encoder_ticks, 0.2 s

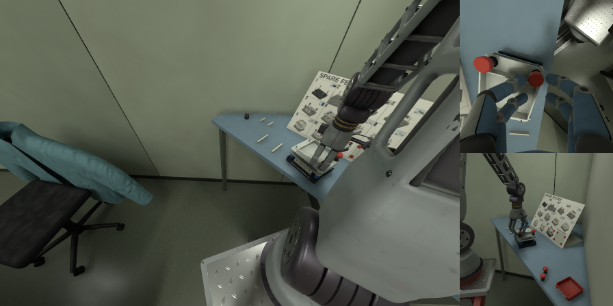R joints 45 9 136 0 35 -167, 549 -251 112, 0 0 -100, -53 85 0, 30, tips 18 -23 146, 18 23 147, -18 24 147, -18 -23 147. Torso joints 355. Base. Camera 307 166 527, 66 -21 -73, -30 -95 0
2564,2149,3596,2045,2450,147,30,18,-23,146,18,23,147,-18,24,147,-18,-23,147,355,0,0,2048

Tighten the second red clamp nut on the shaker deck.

2565,2148,3594,2045,2452,146,23,18,-19,146,18,18,147,-18,19,147,-18,-19,147,355,0,0,2048
